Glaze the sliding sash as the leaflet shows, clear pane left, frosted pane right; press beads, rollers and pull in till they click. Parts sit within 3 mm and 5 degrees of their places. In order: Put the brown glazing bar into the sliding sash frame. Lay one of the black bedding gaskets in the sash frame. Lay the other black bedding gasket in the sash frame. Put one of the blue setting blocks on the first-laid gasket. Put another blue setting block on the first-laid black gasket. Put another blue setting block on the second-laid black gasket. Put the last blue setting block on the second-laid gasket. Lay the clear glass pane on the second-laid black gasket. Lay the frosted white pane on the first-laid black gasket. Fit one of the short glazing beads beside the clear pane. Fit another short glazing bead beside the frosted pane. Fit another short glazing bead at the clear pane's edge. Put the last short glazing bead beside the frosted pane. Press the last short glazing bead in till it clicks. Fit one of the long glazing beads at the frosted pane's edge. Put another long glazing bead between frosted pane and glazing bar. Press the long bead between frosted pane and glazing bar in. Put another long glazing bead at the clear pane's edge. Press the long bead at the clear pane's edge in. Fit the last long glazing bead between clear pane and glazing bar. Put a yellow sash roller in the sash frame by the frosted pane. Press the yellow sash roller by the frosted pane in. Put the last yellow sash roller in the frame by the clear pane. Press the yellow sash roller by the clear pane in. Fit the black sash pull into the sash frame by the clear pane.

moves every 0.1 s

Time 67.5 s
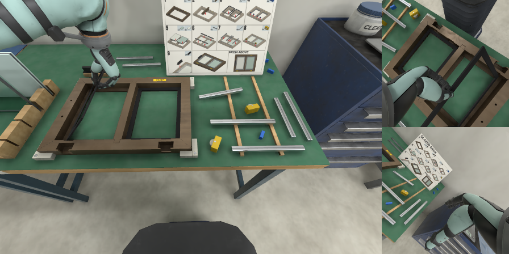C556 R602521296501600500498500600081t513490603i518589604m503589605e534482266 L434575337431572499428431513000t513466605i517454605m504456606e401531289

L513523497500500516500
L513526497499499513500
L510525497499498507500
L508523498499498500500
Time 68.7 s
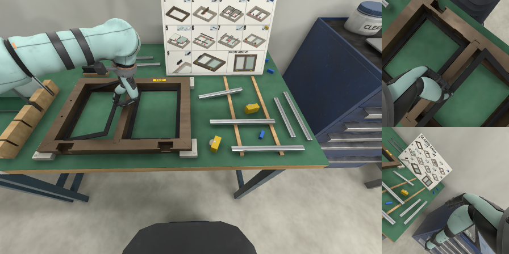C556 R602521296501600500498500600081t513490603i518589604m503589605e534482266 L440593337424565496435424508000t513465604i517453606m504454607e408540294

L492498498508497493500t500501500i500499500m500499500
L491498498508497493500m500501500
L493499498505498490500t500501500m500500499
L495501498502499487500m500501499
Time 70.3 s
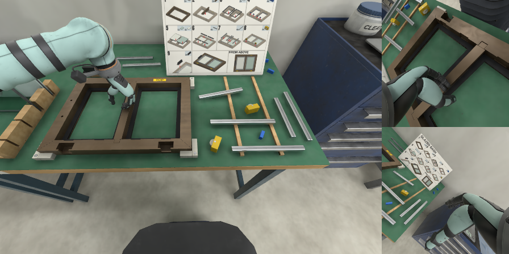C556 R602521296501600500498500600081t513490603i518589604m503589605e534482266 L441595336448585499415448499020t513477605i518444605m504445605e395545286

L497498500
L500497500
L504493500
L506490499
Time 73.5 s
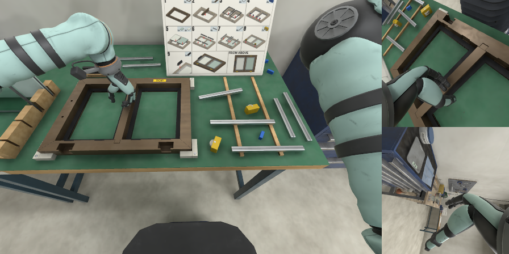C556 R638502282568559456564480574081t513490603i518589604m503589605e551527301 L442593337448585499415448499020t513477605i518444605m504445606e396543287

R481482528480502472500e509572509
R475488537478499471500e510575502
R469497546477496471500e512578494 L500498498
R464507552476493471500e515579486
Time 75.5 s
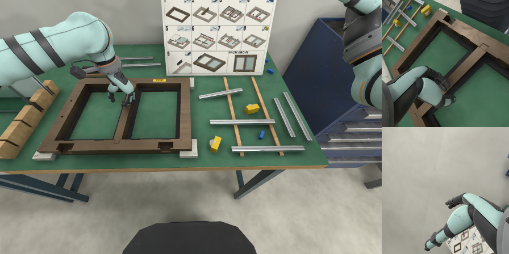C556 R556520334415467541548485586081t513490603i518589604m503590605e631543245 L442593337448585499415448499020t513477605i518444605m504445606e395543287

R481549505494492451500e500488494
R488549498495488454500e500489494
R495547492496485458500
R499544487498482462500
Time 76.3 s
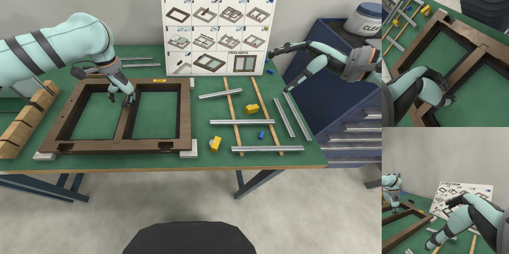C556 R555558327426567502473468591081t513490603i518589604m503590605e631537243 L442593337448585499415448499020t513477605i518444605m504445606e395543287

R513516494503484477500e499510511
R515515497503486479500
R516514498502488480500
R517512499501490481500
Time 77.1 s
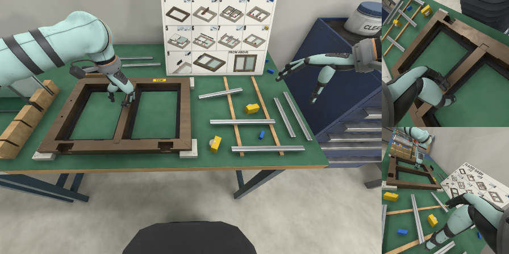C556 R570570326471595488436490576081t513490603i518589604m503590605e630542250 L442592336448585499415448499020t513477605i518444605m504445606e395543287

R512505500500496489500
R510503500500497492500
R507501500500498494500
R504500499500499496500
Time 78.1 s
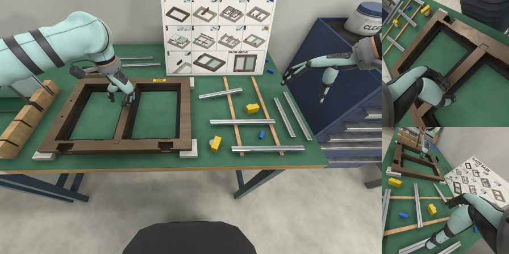C556 R576572327486598487431500572081t513490603i518589604m503590605e629542252 L441592336448585499415448499020t513477605i518444605m504445606e395543287

L499478499501499499500
L497471497501496496500
L495468496501492494500
L490474494502488493500
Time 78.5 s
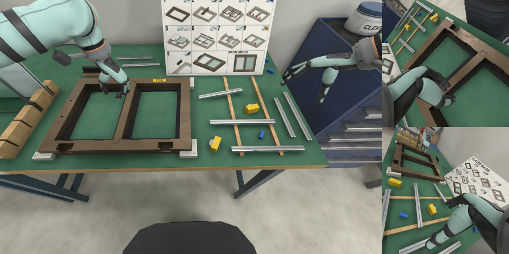C556 R576572327486598487431500572081t513490603i518589604m503590605e629542252 L441583336451587498413451495020t513477605i518444605m504445606e393537284

L486482492504485494500
L483487490504483495500
L482488488504483495500
L482489488504484495500
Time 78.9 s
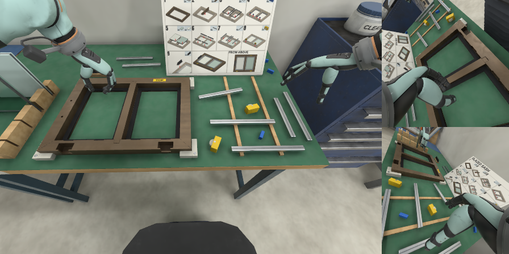C556 R576572327486598487431500572081t513490603i518589604m503590605e629542252 L435575333460592493413460471020t513477605i518444605m504445606e384534275

L483490488504484495500
L483490488504483496500
L483489488504483496500
L483489489504484496500
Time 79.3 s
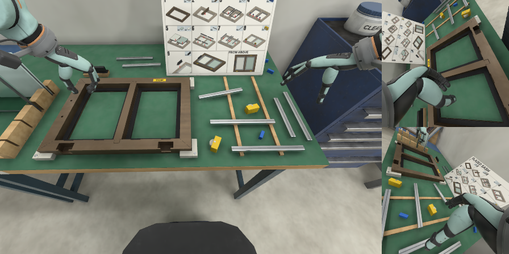C556 R576572327486598487431500572081t513490603i518589604m503590605e629542252 L427571327470595490422470445020t513477605i518444605m504445606e377531264

L483489489504484496500
L483490489504484496500
L482490489505483496500
L482491489505483496500
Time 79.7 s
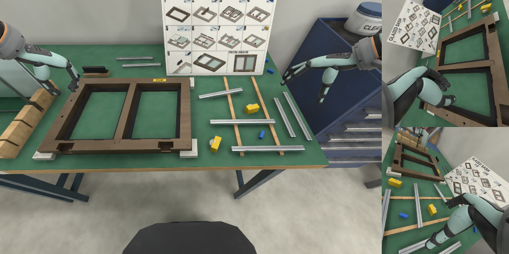C556 R576572327486598487431500572081t513490603i518589604m503590605e629542252 L420567323479597491438479425020t513477605i518444605m504445606e372528252

L481491488504484496500
L481491488504484496500
L482491488504483496500
L483491488504483496500
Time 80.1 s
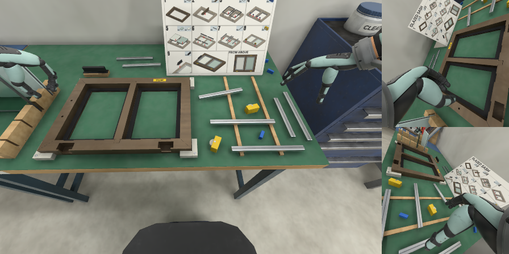C556 R576572327486598487431500572081t513490603i518589604m503590605e629542253 L412564319487599493458488410020t513477605i518444605m504445606e369524239

L483491489504484496500
L483491488504484496500
L484491488505484496500
L484491488505484496500
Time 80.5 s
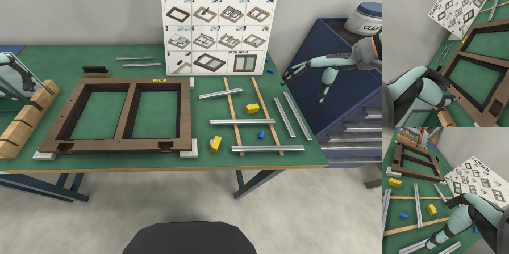C556 R576572327486598487431500572081t513490603i518589604m503590605e629542253 L405560314495600498481497402020t513477605i518444605m504445606e369521227

L484491488504484496500
L487492490503488497500
R500499499 L491495493502492498500
L495497496
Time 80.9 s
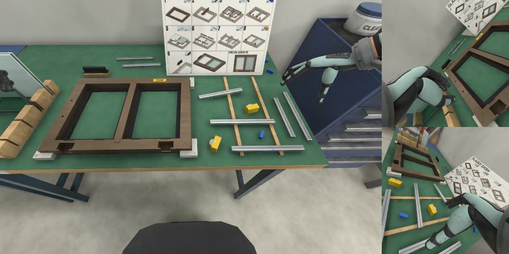C556 R576572327486598487431500572081t513490603i518589604m503590605e629542253 L399557311500600502500502400020t513477605i518444605m504445606e371518218

L498498498500499500500
hold
hold
hold
B507499500
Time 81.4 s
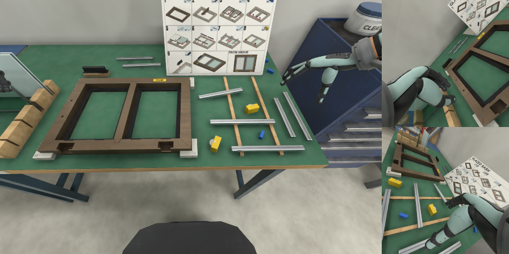C556 R576573327486598487431500572081t513490603i518589604m503590605e629542253 L398557311500600502501502400020t513477605i518444605m504445606e371518217

B520496500
B534493501
B544491501
B552489501
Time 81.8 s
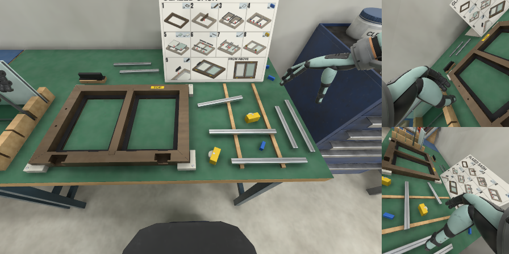C556 R576572328486598487431500573081t513490603i518589604m503590605e629543255 L399557311500600502501502400020t513477605i518444605m504445606e371519219

B556488501
B554488501
L500497496 B550489501
B543491500
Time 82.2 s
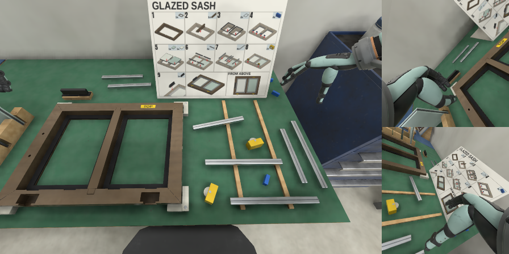C556 R576573327486598486431500572081t513490603i518589604m503590605e629542251 L398557310500600502501502400020t513477605i518444605m504445606e371518216

B532494500
B518496500
hold
hold
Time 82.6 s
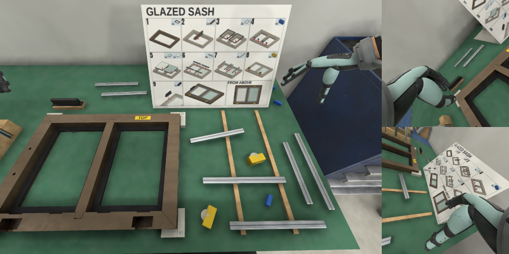C556 R576573326486598486431500572081t513490603i518589604m503590605e629541250 L399557309500600502501502400020t513477605i518444605m504445606e371518215

hold
hold
hold
hold
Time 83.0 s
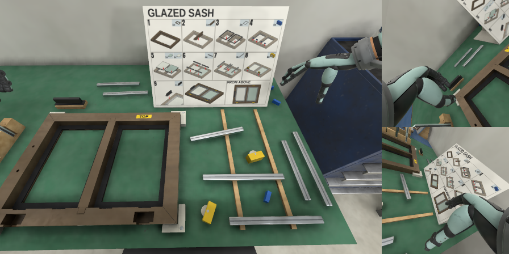C556 R576573328486598487431500572081t513490603i518589604m503590605e629542253 L399557311500600502501502400020t513477605i518444605m504445606e371518218

hold
hold
hold
hold
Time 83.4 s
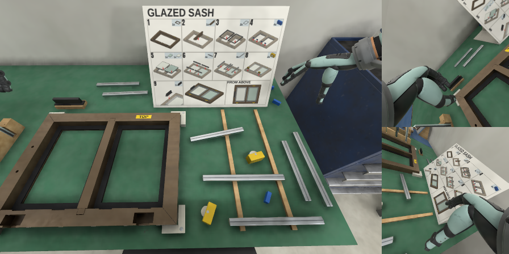C556 R576572327486598487431500572081t513490603i518589604m503590605e629542253 L399557311500600502501502400020t513477605i518444605m504445606e371518218

hold
Ri499500500m500490501
Ri497500500m500463490
Ri496500500m501450470
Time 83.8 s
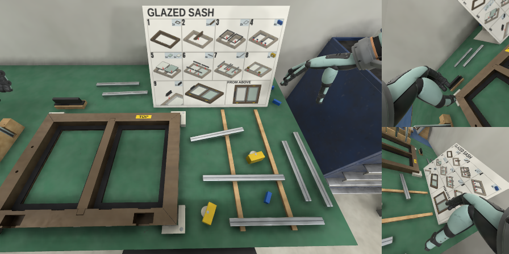C556 R576573327486598487431500572081t513490603i517589604m503576605e629542253 L399557311500600502501502400020t513477605i518444605m504445606e371518217

Ri496500500m502462462
Rm502482469
hold
Rm500498494
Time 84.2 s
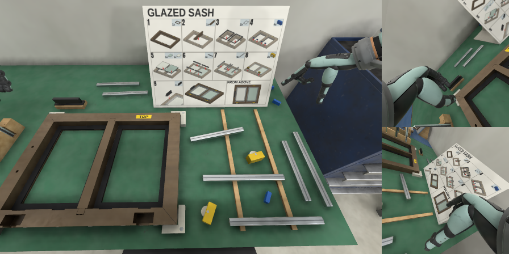C556 R576573327486598487431500572061t513489603i513588604m505537566e629542253 L399557311500600502501502400020t513477605i518444605m504445606e371518218

Rm500499496
R501502501t500505501i500495501
R503511506500501500500t500510501i500489501
R506520512500502500500t500512501i500488501
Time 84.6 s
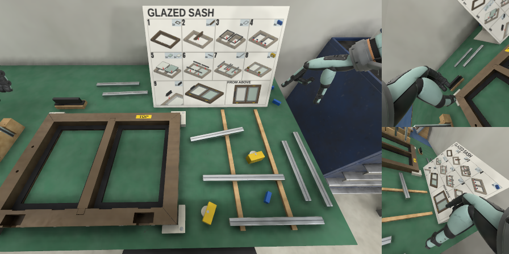C556 R576575329486598486432500573053t513494604i513582606m505536563e629544254 L399557311500600502501502400020t513477605i518444605m504445606e371518218

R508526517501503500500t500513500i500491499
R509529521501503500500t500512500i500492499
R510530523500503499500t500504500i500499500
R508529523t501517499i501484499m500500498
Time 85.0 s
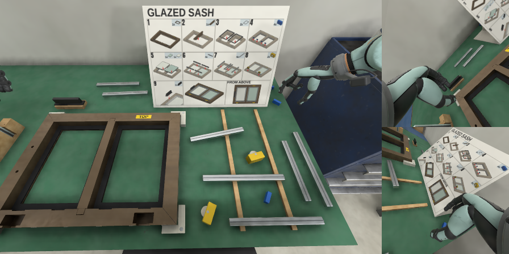C556 R580588338485598487435500576034t513508605i513571605m505536563e627553259 L399557311500600502501502400020t513477605i518444605m504445606e371518218

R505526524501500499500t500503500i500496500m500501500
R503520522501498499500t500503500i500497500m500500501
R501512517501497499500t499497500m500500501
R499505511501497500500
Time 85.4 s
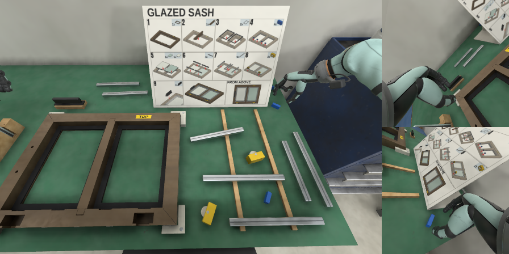C556 R582597347486598486433501574026t513513605i513566605m505537563e621560267 L399557311500600502501502400020t513477605i518444605m504445606e371518217

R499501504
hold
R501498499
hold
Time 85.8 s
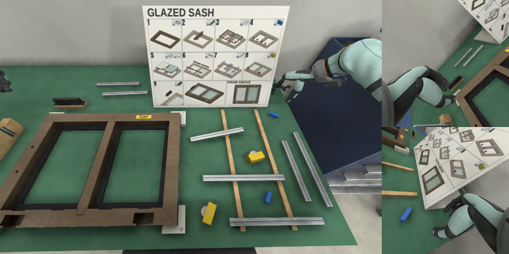C556 R582598349486598487432500573027t513512604i513566606m505537563e620561269 L399557311500600502501502400020t513477605i518444605m504445606e371518217

R500494499
R500485499
R500476499502499499500
R500467499504495496500
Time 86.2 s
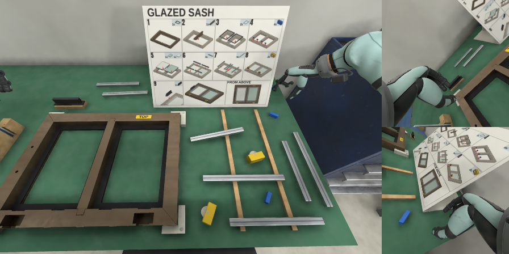C556 R582593349486598488431500573027t513512604i513566606m505537563e621558269 L399557311500600502501502400020t513477605i518444605m504445606e371518217

R499465495506492494500
R496472489507491493500
R492481480508491493500
R486490468507492495500
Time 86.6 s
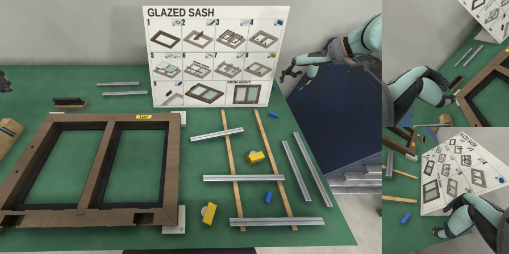C556 R581582346497600496424500565027t513512604i513566606m505537563e623552266 L399557311500600502501502400020t513477605i518444605m504445606e371518217

R484504465504493497500
R488521474501491499500
R494532486500490500500
R498532496499493500500
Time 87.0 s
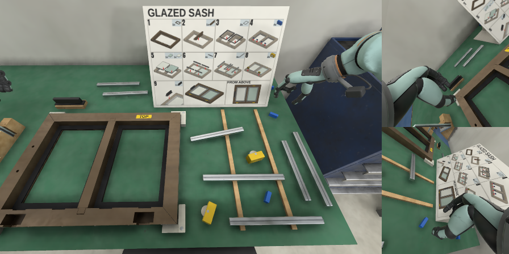C556 R575587335501600502416500554027t513512604i513566606m505537563e627554259 L399557311500600502501502400020t513477605i518444605m504445606e371518218

R500525500499496500500
R501518500
R500511498
hold
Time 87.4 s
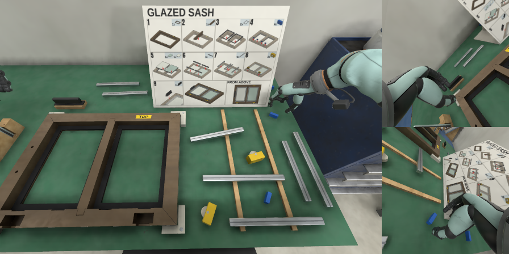C556 R575598334501600501413501550027t513512604i513566606m505537563e626559259 L399557311500600502501502400020t513477605i518444605m504445606e371518217

hold
hold
hold
hold
hold
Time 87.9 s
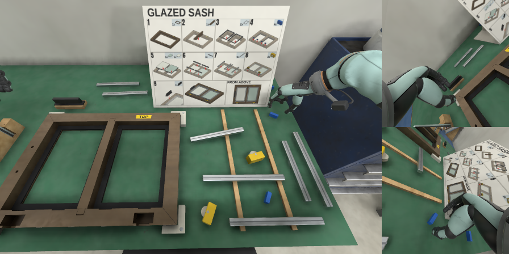C556 R575598334501600501413501550027t513512604i513566606m505537563e626559259 L399557311500600502501502400020t513477605i518444605m504445606e371518217

R501497498
hold
R500498499
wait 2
R497505497
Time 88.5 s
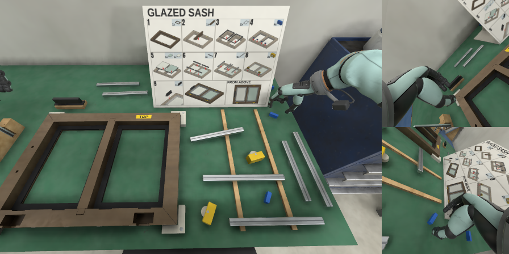C556 R575598334501600501413501550027t513512604i513566606m505537563e626559259 L399557311500600502501502400020t513477605i518444605m504445606e371518218

R495511495500501501500
R497513496
R500511498499500501500t500504500i500497500
R500506499500500500500t500509500i500491500
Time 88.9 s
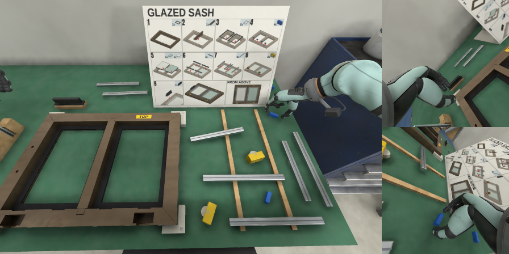C556 R574604333500600500414500550026t513512604i513566606m505537563e626562258 L399557311500600502501502400020t513477605i518444605m504445606e371518218

R500501498501500499500t500513500i500487500
Rt500512500i500487500
Rt500511500i500493500
Rt501504499i501493498m500500499
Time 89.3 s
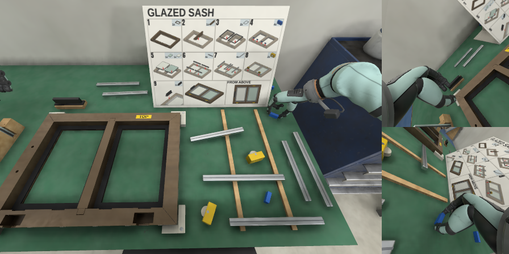C556 R574604333501600501414500550014t512521605i512557607m505537563e626562258 L399557311500600502501502400020t513477605i518444605m504445606e371518218

R500497500t501510496i502487495m500500497
R500488500t502515494i503482493
R499476499501499500500m500500497
R496466497501494500500t502519495i502484495m500500497
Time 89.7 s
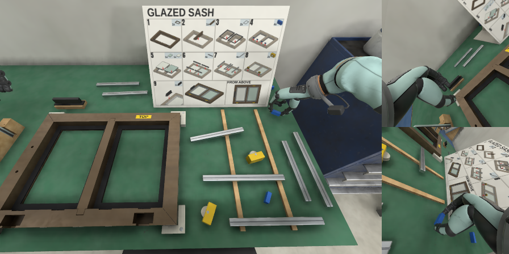C556 R574599333501600502413500550013t513520604i513555605m505537560e626559258 L399557311500600502501502400020t513477605i518444605m504445606e371518217

R491462494500489500500
R477473484500487500500t502518495m500500497
R464486474500486500500
R457493469499486500500
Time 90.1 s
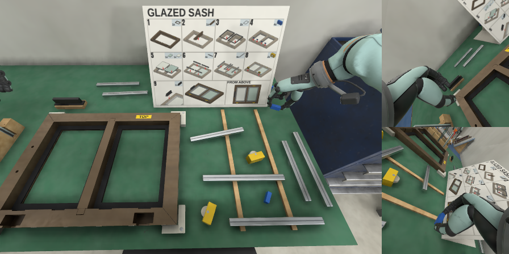C556 R564588327501600502406500533013t513521604i513556605m506537556e626555261 L399557311500600502501502400020t513477605i518444605m504445606e371518218

R454497467499486501500m500500498
R455500467500487501500
R456500469500488501500
R456499470499488501500i503483495m500501498
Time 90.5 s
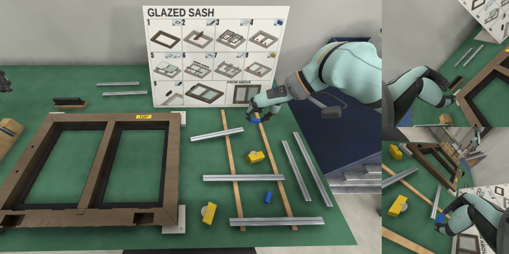C556 R545588313501600502401500514013t513521604i513556605m506537554e622558267 L399557311500600502501502400020t513477605i518444605m504445606e371518218

R456498470499488500500
R457498468499489500500
R458499467497491501500
R458499467495493501500
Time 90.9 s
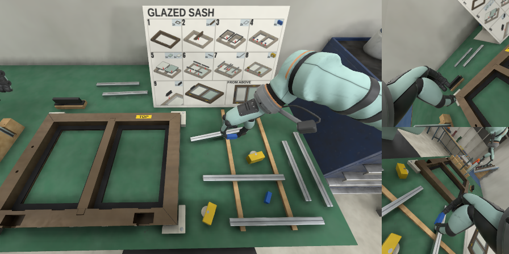C556 R526588300501600500400501497013t513521604i514556606m506538553e614560278 L399557311500600502501502400020t513477605i518444605m504445606e371518218

R458499467494496501500
R457499468492498501500
R455499469491499500500
R455498470491500500500
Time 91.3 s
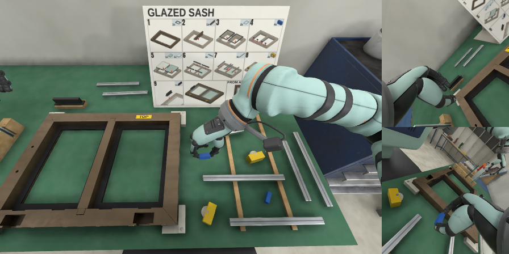C556 R509588288501600491400501493013t513521604i514556606m506538553e598562290 L399557311500600502501502400020t513477605i518444605m504445606e371518218

R456498471490500500500
R458500470490500500500
R459504469491500501500e456514512
R462507472491500501500e458518507
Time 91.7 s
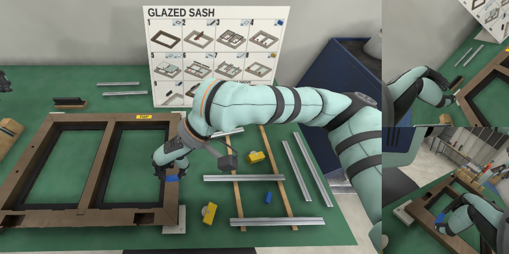C556 R490588275503597477400501492013t513521604i514556606m506538553e579564299 L399557311500600502501502400020t513477605i518444605m504445606e371518217

R466510476491499500500
R474517482492498500500
R482523488493497501500
R490522494494497501500
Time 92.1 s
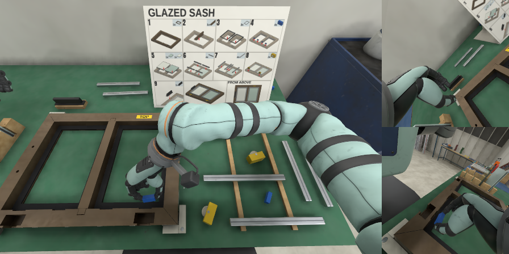C556 R475596265505593463401501488013t513521604i514556606m506538553e566572299 L399558311500600502501502400020t513477605i518444605m504445606e371518218

R496516498
R499508498499499500500
R500502499
hold
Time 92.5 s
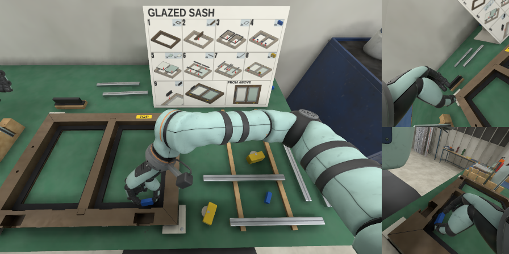C556 R474601265506592460401500486013t513521604i514556606m506538553e564576298 L399557311500600502501502400020t513477605i518444605m504445606e371518218

hold
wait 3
R502499499
hold
hold
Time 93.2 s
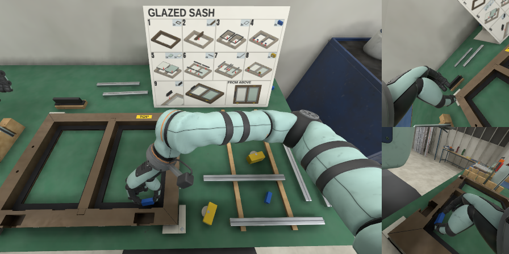C556 R474601265506592461401500486013t513521604i514556606m506538553e565576298 L399557311500600502501502400020t513477605i518444605m504445606e371518218

hold
R501499497499501498500
R501501495498502497500
R500501495498502497500
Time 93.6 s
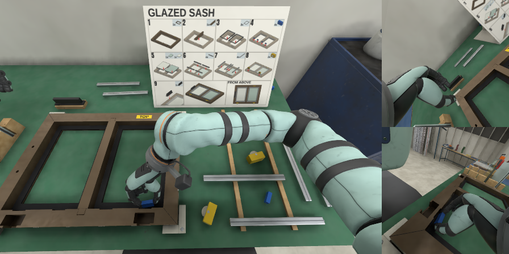C556 R474602264508591459401503488013t513521604i514556606m506538553e564576298 L399557311500600502501502400020t513477605i518444605m504445606e371518218

R500500495499502498500
R499500497
R497499499500502500500
R499499499499505500500
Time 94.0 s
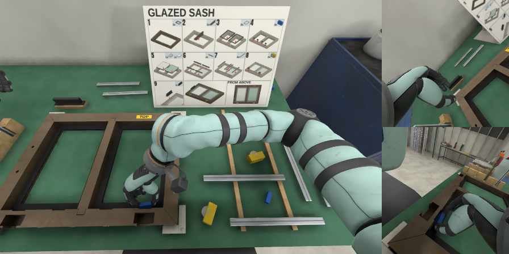C556 R473602263508590458401504491013t513521604i514556606m506538553e563576298 L399557311500600502501502400020t513477605i518444605m504445606e371518218

R502499498500506501500
R502499498500506501500
R502499498500506500500t502513497i501486496
R502499498500504500500t500504499i500495499
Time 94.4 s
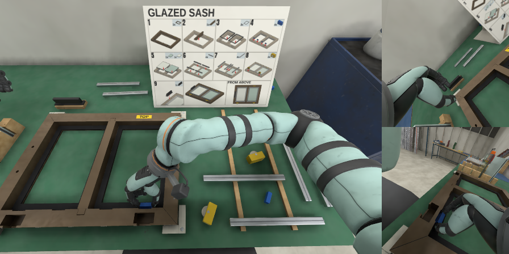C556 R473602263503590457400504501014t513521604i513556606m506538553e565576298 L399557311500600502501502400020t513477605i518444605m504445606e371518218

R501500498t500499500i500501500
Rt500499500i501501500
R501499499t501499500i501502500
Rt500498500i500502500
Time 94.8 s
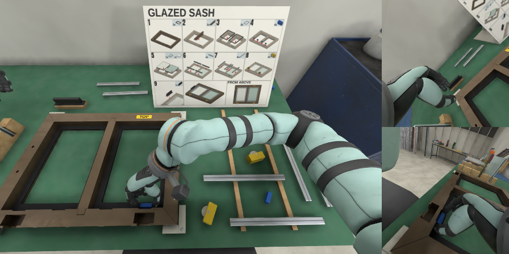C556 R473602262503590457400504501017t513519604i514558606m506538553e566577297 L399557311500600502501502400020t513477605i518444605m504445606e371518218

Rt500495500i500507500m500500501
Rt500493500i500507500m500499505
Rt500496500i499505499m500498506
Rm500499506
